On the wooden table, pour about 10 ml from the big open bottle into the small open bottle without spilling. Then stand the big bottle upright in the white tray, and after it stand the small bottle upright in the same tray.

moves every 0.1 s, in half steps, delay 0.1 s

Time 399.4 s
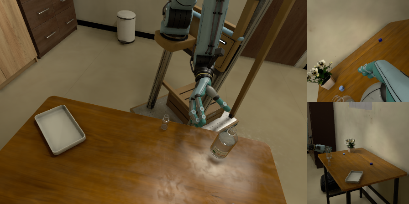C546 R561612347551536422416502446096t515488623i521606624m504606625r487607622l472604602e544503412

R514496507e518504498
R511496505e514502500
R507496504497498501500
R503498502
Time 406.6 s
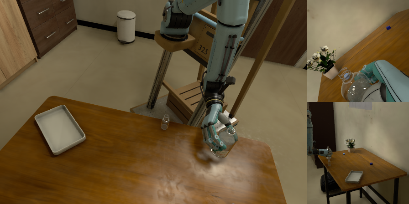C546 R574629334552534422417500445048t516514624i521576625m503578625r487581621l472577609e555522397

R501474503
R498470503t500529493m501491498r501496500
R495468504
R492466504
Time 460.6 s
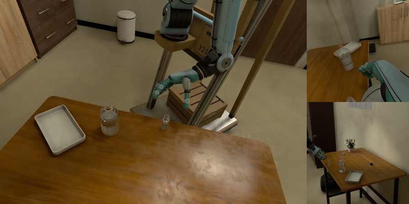C546 R527620367472564429407500537096t515488623i521606624m504606625r487606622l472603603e549499418

R504512508
R503506507
hold
hold
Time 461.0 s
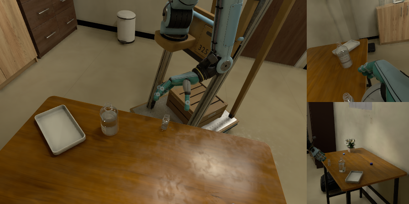C546 R528622368472564429407500537096t515488623i521606624m504606625r487606622l472603603e551501416

hold
hold
hold
hold
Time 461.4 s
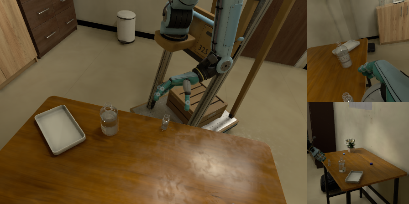C546 R528623368472564429407500537096t515488623i521606624m504606625r487606622l472603603e551501416

hold
Rr500494501l499500500
Ri501500500m501500500r500466498l501483506
Ri502500500m502500500r502439473l505452500
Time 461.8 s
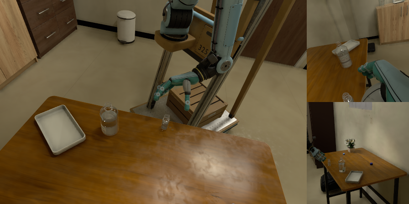C546 R528623368472564429407500537096t515488623i521606624m504606625r487605622l472603603e551501416

Rr502447452l507440473
Rr503474451l504459453
Rr501495472l501488461
Rl501500483
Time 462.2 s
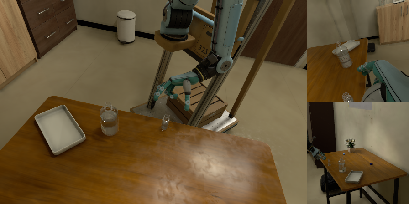C546 R528623368472564429407500537096t515488623i523606624m506606625r490541577l478538579e551501416

Rl501500494
Rr500500499
Rr500500499
Rl500500499
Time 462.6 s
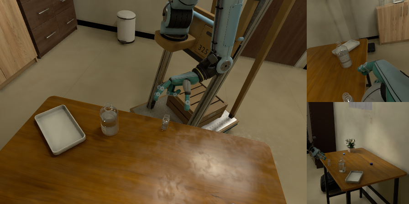C546 R528623368472564429407500537096t515488623i523606624m506606625r490540567l479539561e551501416

hold
hold
hold
hold
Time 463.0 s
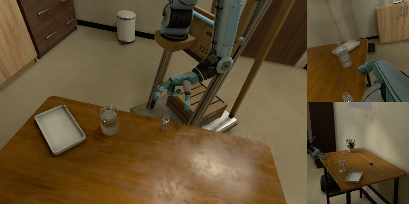C546 R528623368472564429407500537096t515488623i523606624m506606625r490540566l478539560e551501416

hold
hold
hold
hold
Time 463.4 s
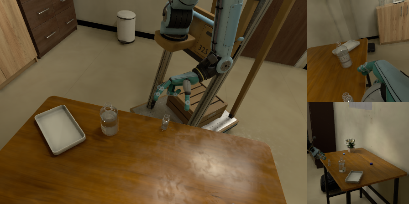C546 R528623368472564429407500537096t515488623i523606624m506606625r490540566l478539560e551501416

hold
hold
hold
hold
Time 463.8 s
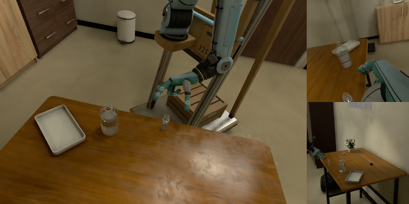C546 R528623368472564429407500537096t515488623i523606624m506606625r490540566l478539560e551501416

hold
hold
hold
hold
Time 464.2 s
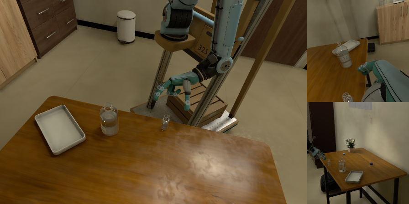C546 R528623368472564429407500537096t515488623i523606624m506606625r490540566l478539560e551501416

hold
hold
hold
hold
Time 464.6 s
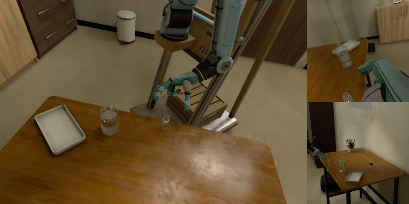C546 R528623368472564429407500537096t515488623i523606624m506606625r490540566l478539560e551501416

hold
hold
hold
hold
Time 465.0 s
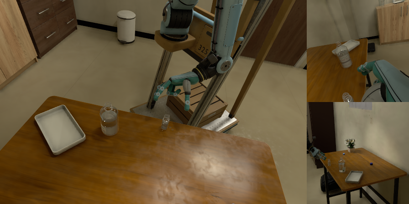C546 R528623368472564429407500537096t515488623i523606624m506606625r490540566l478539560e551501416

hold
hold
hold
hold
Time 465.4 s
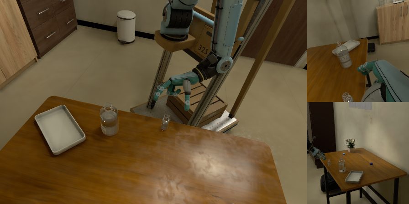C546 R528623368472564429407500537096t515488623i523606624m506606625r490540566l478539560e551501416

hold
hold
hold
hold
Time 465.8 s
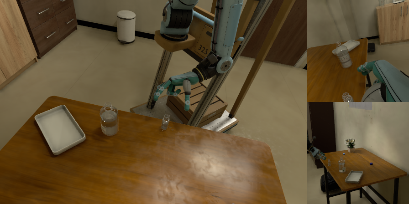C546 R528623368472564429407500537096t515488623i523606624m506606625r490540566l478539560e551501416

hold
hold
hold
hold
